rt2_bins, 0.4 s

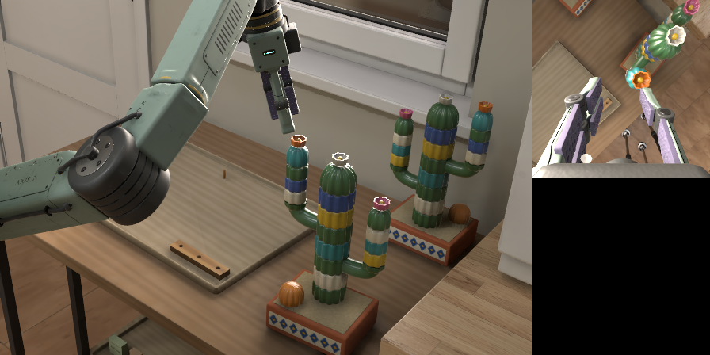R 631 -307 357, 18 -18 -97, -72 -69 0, 47. Base. Camera -208 -955 860, 67 54 -50, 64 -77 3

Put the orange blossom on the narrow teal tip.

0 144 197 135 128 127 128 85 128 128 128
